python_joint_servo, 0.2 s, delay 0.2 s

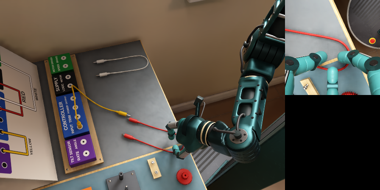R joints -116 -9 99 -55 -105 -80, 103 240 29, 27 4 -96, -95 -13 -28, 21, tips 0 -19 153, 16 9 153, -16 9 153. Torso joints 774. Base. Camera -5 544 757, 35 -39 -85, -68 -73 6
arm.servo_j([-2.023, -0.149, 1.725, -0.955, -1.829, -1.394])
arm.gripper.move(0.021)
arm.move_thumb(0.000, -0.019, 0.153)
arm.move_index(0.016, 0.009, 0.153)
arm.move_middle(-0.016, 0.009, 0.153)
torso.move(0.774)
base.move(0.000, 0.000, 0.000)

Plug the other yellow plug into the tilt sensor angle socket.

arm.servo_j([-1.928, -0.165, 1.865, -0.990, -1.822, -1.556])
arm.move_thumb(0.000, -0.018, 0.153)
arm.move_index(0.016, 0.010, 0.153)
arm.move_middle(-0.016, 0.010, 0.153)
